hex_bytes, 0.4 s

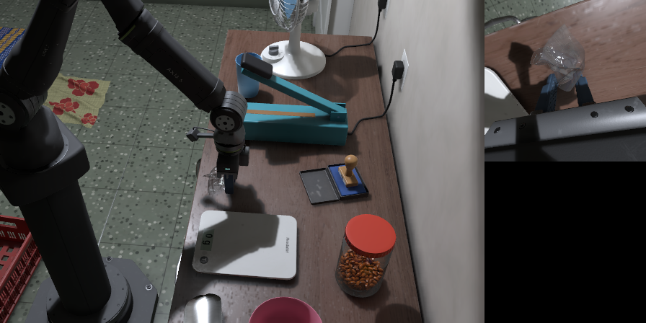R -25 926 873, 0 100 0, 10 0 100, 29. Camera 1759, 0 70 72, 100 0 0

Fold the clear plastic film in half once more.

8007FE7E580D7FE7FFC30
